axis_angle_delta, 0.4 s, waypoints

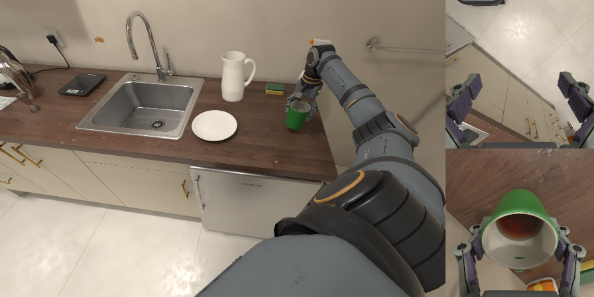R 415 -656 88, 0 0 -100, 98 21 0, 76. L 402 336 257, 0 0 -100, 0 100 0, 106. Camera 116 -49 574, 52 -39 -76, -60 -80 0

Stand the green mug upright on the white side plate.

right position: 12.0 10.6 1.7; rotation: 0.03 -0.01 -1.00 10.1; gripper: 6.3
left position: 0.0 0.1 0.0; rotation: -0.78 -0.62 -0.02 0.1
